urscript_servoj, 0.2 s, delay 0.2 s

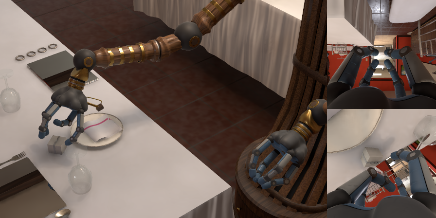R joints 9 50 1 48 21 -63 -34, 1029 -307 832, 61 22 -76, 72 26 65, 30, tips 0 35 123, 49 0 179, 0 84 179, -50 0 179. L joints 63 92 -136 132 -13 -66 71, 653 312 884, 86 1 -50, -36 70 -61, 30, tips 0 25 179, 25 0 178, 0 -25 179, -25 0 178. Torso joints 315. Camera 1600 1093 2076, -47 -64 -61, -80 60 -1
servoj([0.1590, 0.8697, 0.0190, 0.8383, 0.3604, -1.0977, -0.5886]) # right
rq_move(215) # right
set_thumb([0.000, 0.035, 0.123]) # right
set_index([0.049, 0.000, 0.179]) # right
set_middle([0.000, 0.084, 0.179]) # right
set_ring([-0.050, 0.000, 0.179]) # right
servoj([1.1002, 1.6023, -2.3802, 2.3115, -0.2261, -1.1548, 1.2467]) # left
rq_move(216) # left
set_thumb([0.000, 0.025, 0.179]) # left
set_index([0.025, 0.000, 0.178]) # left
set_middle([0.000, -0.025, 0.179]) # left
set_ring([-0.025, 0.000, 0.178]) # left
set_torso([0.315])

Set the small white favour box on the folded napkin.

servoj([0.1591, 0.8705, 0.0187, 0.8307, 0.3595, -1.0911, -0.5904]) # right
set_thumb([0.000, 0.034, 0.121]) # right
set_ring([-0.050, -0.001, 0.179]) # right
set_middle([0.000, -0.025, 0.178]) # left
